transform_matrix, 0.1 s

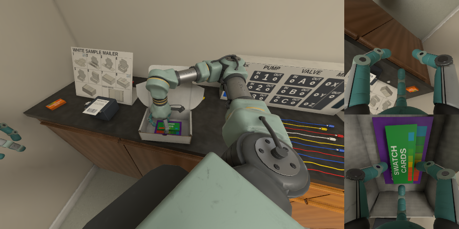R 391 -257 35, 0 0 -100, -23 97 0, 65, tips 0 -41 146, 35 20 146, -35 20 147. L 562 215 148, 6 -19 -98, -18 96 -19, 50, tips 0 33 146, 29 -16 147, -28 -17 146. Base. Head -41 46. Camera 87 -54 485, 52 -46 -72, -66 -75 0
right matrix: -0.974 -0.226 0.002 0.391 -0.226 0.974 0.000 -0.257 -0.002 -0.001 -1.000 0.035; gripper: 0.065; thumb: 0.000 -0.041 0.146; index: 0.035 0.020 0.146; middle: -0.035 0.020 0.147
left matrix: -0.982 -0.183 0.056 0.562 -0.190 0.964 -0.186 0.215 -0.020 -0.193 -0.981 0.148; gripper: 0.050; thumb: 0.000 0.033 0.146; index: 0.029 -0.016 0.147; middle: -0.028 -0.017 0.146
base: 0.000 0.000 0.000
head: -0.720 0.799

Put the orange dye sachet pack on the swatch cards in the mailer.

right matrix: -0.974 -0.226 0.001 0.390 -0.226 0.974 -0.001 -0.258 -0.001 -0.001 -1.000 0.058; middle: -0.034 0.020 0.147
left matrix: -0.982 -0.183 0.056 0.562 -0.190 0.964 -0.186 0.215 -0.021 -0.193 -0.981 0.147
head: -0.719 0.799
